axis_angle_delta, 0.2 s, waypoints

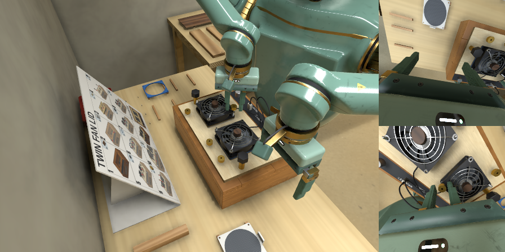R 388 -24 164, 0 0 -100, 61 -79 0, 28. L 515 208 200, 0 0 -100, -33 -94 0, 107. Base. Camera 843 323 660, -44 -55 -71, -74 67 -6

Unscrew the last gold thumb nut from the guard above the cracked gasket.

right position: -0.1 0.0 0.1; rotation: 0.00 0.00 -1.00 51.8
left position: 0.0 0.0 0.0; rotation: -0.20 0.35 0.91 0.5
base: 0.0 0.0 -0.1
